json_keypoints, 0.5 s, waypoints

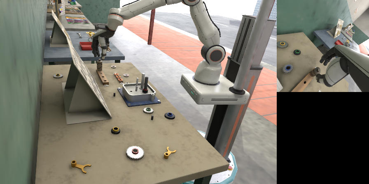R 725 -199 121, 1 0 -100, 50 -87 0, 50, tips 22 31 177, 34 102 178, 9 102 178, -14 57 94, -31 55 85. Base. Camera 725 1117 534, -19 -87 -45, -98 16 9
{"arm": {"points": [723.6, -199.5, 241.3, 707.3, -169.3, 121.2, 742.1, -229.6, 121.5], "thumb": [21.7, 31.0, 176.6], "index": [33.7, 101.8, 178.0], "middle": [8.9, 102.0, 177.8], "ring": [-14.0, 57.1, 94.2], "little": [-30.6, 55.2, 84.9]}, "base": [0.0, 0.0, 0.000]}

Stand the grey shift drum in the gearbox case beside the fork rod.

{"arm": {"points": [725.3, -195.9, 200.7, 708.7, -165.9, 80.6, 743.9, -225.6, 80.9], "thumb": [21.6, 30.4, 176.5], "index": [33.6, 101.7, 177.9], "middle": [9.1, 101.3, 177.8], "ring": [-14.0, 57.1, 94.3], "little": [-30.4, 55.2, 85.0]}}
